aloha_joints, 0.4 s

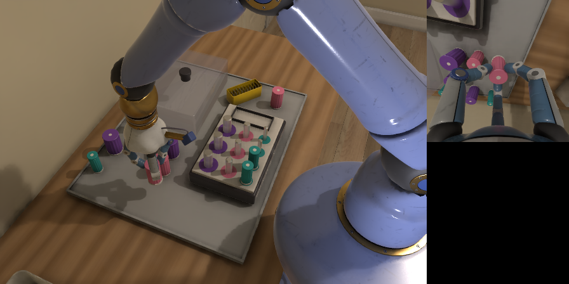R joints -19 39 -11 105 11 37 -77, 514 88 120, 0 0 -100, 19 98 0, 27, tips 0 -20 146, 19 11 146, -20 11 146. Torso joints 567. Base. Camera 144 424 780, 34 -54 -77, -85 -52 -1
[-0.338, 0.680, -0.189, 1.826, 0.199, 0.651, -1.344, 0.19, 0.000, -0.020, 0.146, 0.019, 0.011, 0.146, -0.020, 0.011, 0.146, 0.567, 0.000, 0.000, 0.000]

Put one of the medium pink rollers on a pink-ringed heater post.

[-0.261, 0.442, -0.202, 2.088, 0.152, 0.628, -1.451, 0.08, 0.000, 0.001, 0.136, -0.006, -0.003, 0.130, 0.005, -0.003, 0.131, 0.567, 0.000, 0.000, 0.000]
